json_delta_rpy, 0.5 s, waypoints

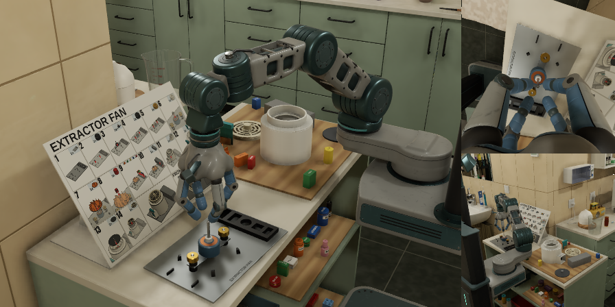R 384 467 131, 0 0 -100, 86 -51 0, 30, tips 0 -24 158, 25 0 157, 0 25 157, -25 0 157. Base. Camera -175 1287 797, 46 -75 -47, -86 -51 -1

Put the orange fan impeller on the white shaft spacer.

{"arm": {"position": {"x": 13.8, "y": -190.9, "z": 17.8}, "rotation": {"roll": -0.4, "pitch": 0.1, "yaw": 20.1}, "thumb": {"thumb_x": 0.0, "thumb_y": -0.1, "thumb_z": -0.7}, "index": {"index_x": 0.1, "index_y": 0.0, "index_z": 0.0}, "middle": {"middle_x": 0.0, "middle_y": 0.1, "middle_z": 0.0}, "ring": {"ring_x": -0.1, "ring_y": 0.0, "ring_z": 0.0}}}
